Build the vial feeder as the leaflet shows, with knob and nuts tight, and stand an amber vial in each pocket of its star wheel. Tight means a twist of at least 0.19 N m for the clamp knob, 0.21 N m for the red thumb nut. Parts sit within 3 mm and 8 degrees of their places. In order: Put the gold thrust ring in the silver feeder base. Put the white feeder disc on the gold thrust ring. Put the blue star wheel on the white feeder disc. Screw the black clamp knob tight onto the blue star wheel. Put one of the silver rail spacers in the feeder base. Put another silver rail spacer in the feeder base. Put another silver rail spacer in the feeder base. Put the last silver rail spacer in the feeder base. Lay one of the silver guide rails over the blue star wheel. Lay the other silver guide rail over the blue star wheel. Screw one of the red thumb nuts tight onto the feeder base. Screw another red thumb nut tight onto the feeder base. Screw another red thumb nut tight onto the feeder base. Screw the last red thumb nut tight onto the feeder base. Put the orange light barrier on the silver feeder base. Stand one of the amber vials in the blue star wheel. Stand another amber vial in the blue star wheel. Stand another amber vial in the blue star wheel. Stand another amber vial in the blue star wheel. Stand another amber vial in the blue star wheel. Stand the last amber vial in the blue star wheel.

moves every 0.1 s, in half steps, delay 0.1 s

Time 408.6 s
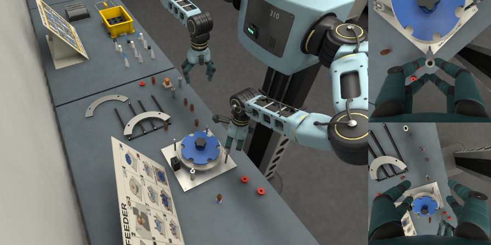C549 R509664449500600501598500517069t518457631i519543631m481543631r481457631e477602520 L540691386501600500535500594013t518515631i519486630m481494630r481506630e585606330

hold
hold
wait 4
L502502504
L502504504
L502506504
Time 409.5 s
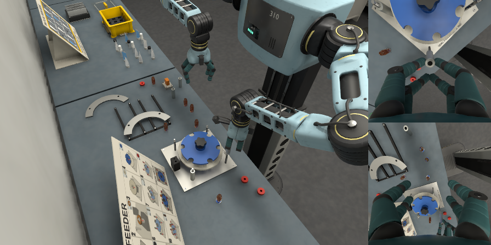C549 R509664449500600501598500517069t518457631i519543631m481543631r481457631e477602520 L540692386500600500535499594013t518515631i519486630m481494630r481506630e585606330

L501508502
L503508501
L503508501
L503508501
L503510501
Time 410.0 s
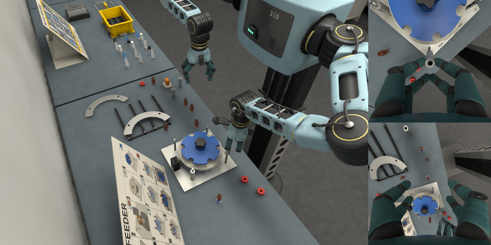C549 R509664449500600501598500517069t518457631i519543631m481543631r481457631e477602520 L540693386501600500535499594013t518515631i519486630m481494630r481506630e584607330

L503512501
L503514501
L501516502
L501516502
L500516500
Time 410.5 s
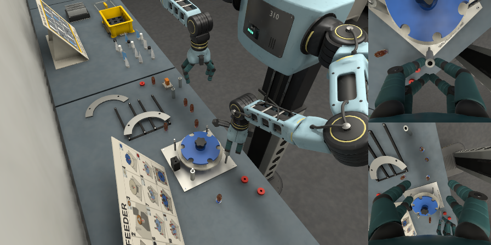C549 R509664449500600501598500517069t518457631i519543631m481543631r481457631e477602520 L540696387501600500535499594013t518515631i519486630m481494630r481506630e584608330

L500514500
L500514500
L501516502
L503516501
L503516501
